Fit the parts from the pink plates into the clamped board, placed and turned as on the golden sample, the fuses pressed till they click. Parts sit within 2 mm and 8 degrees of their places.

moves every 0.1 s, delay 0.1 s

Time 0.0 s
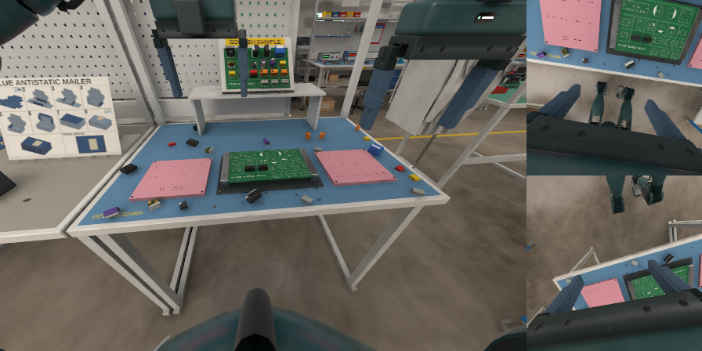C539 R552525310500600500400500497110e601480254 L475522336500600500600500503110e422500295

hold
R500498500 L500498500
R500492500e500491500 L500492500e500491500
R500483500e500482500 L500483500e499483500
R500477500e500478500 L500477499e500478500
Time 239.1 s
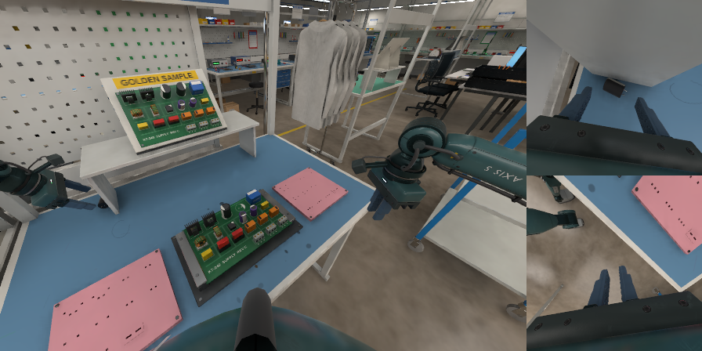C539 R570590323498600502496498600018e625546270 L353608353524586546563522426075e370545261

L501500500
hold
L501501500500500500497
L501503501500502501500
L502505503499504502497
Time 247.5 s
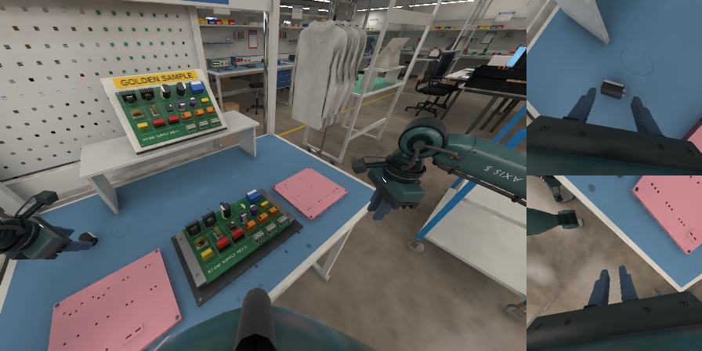C539 R570590323498600502496498600018e625546270 L371609316492589545581532451062e387595225

L503495501487536521500
L503496502485539521500
L503497502484541520500
L503497502484542519500
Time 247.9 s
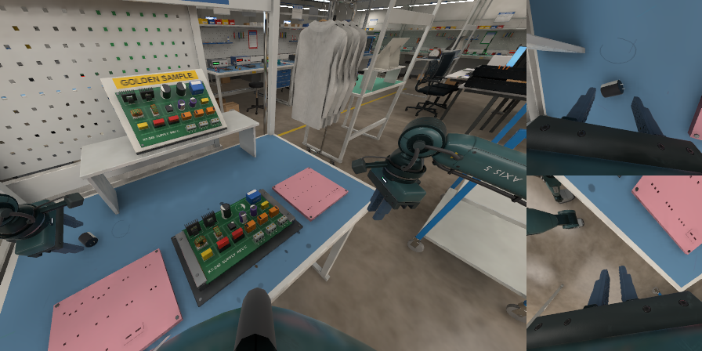C539 R570590323499600502496498600018e625546270 L372608316486594533536535414062e378584227

L503496502483542517500
L503497502482541514500e487470519
L502500502484535511500
L501503502488527507500
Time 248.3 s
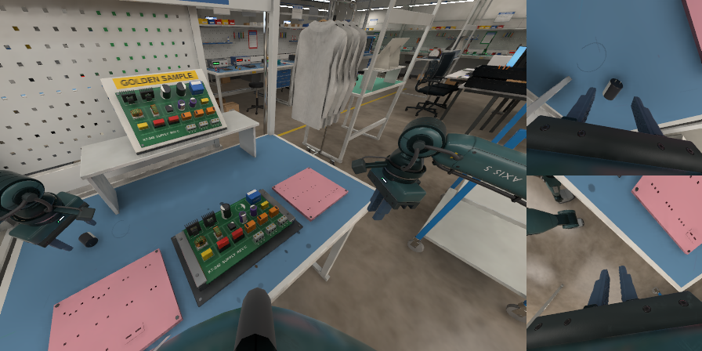C539 R570590323499600502496498600018e625546270 L374607317479596518471511405062e370569234

L500505502493517504500
L500505502497508502500
L500503501
hold
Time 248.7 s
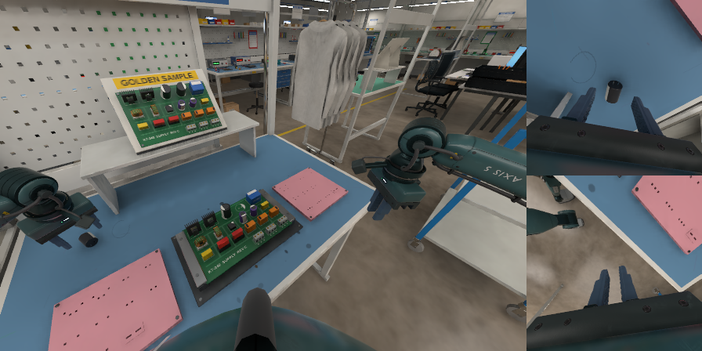C539 R570590323499600502496498600018e625546270 L374609318477596513451500413062e369566238

hold
hold
Le495486499
Le492475500
Le493474501
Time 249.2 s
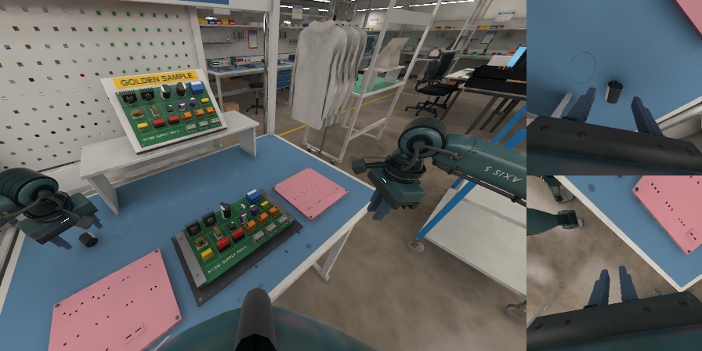C539 R570590323499600502496498600018e625546270 L374609318476596513451500413062e368564238

Le494475500
Le496479501
Le497483500
Le498487501
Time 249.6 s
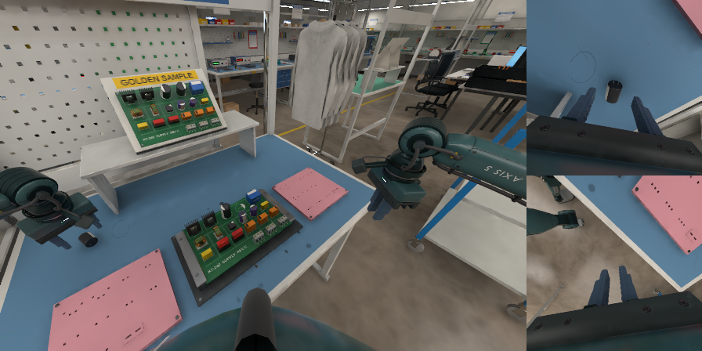C539 R570590323498600502496498600018e625546270 L374608318476596513451500413062e366554239

Le499490502
Le499491502
hold
Le499493501
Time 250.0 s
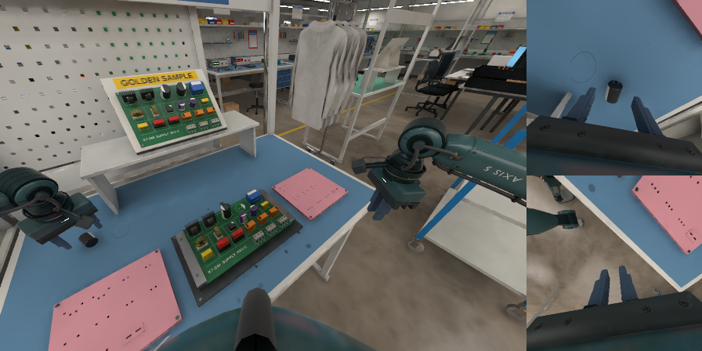C539 R570590323499600502496498600018e625546270 L374609318476596513451500413062e365549239

hold
Le499493502
hold
L500499501e499495502
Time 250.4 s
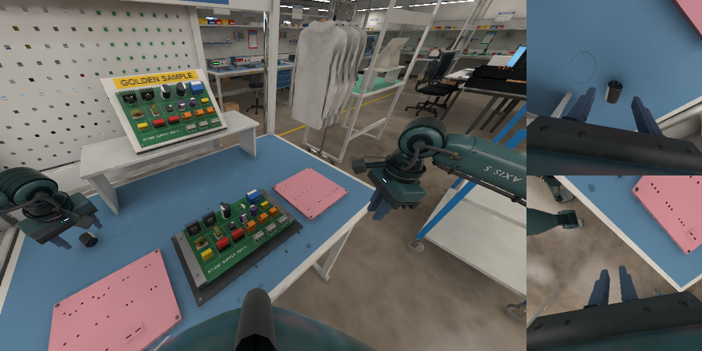C539 R570590323498600502496498600018e625546270 L374609318477596513451500413062e365546240

Le499495502
hold
hold
L500500500500500500480
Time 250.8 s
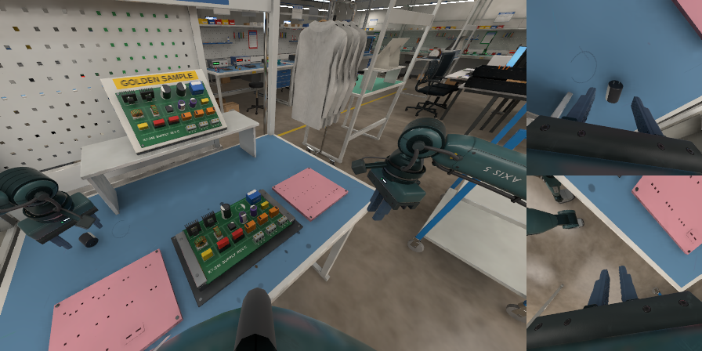C539 R570590323498600502496498600018e625546270 L374609318477596513451500413062e365544240

L499502500
L498506500
L497512501499499500500
L496517503
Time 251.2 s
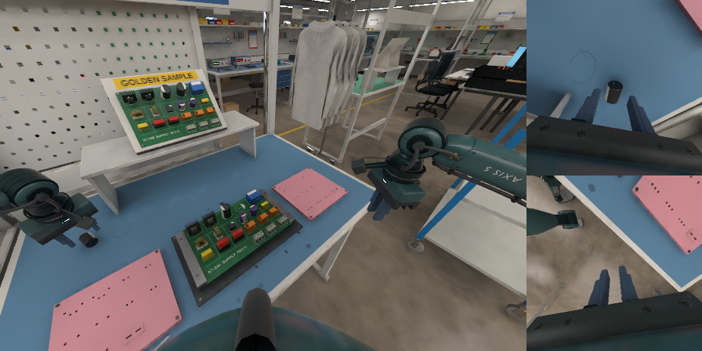C539 R570590323498600502496498600018e625546270 L373611318477596513451500413042e365545241

L496518503
L496517502
L497512501
L498507500
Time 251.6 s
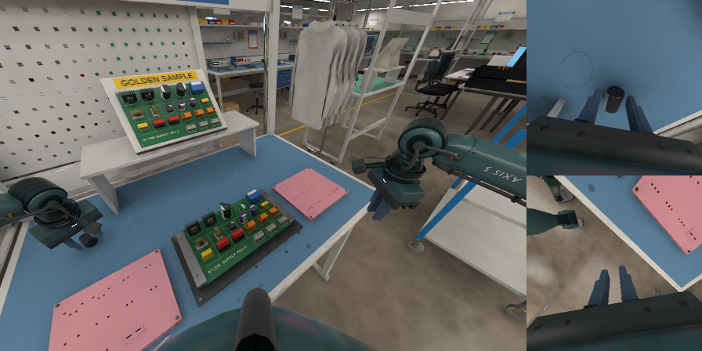C539 R570590323498600502496498600018e625546270 L371617319477596512452500412042e365547242

hold
hold
L500499500500500500460
L500500500500500500460
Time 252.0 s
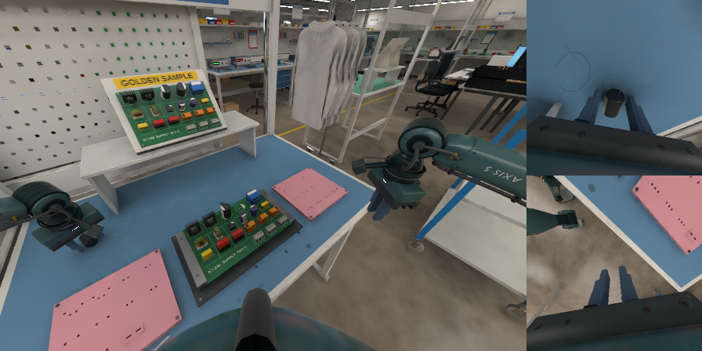C539 R570590323498600502496498600018e625546270 L371619319477596512452499412042e365547242

L500500500500500500461
hold
hold
hold
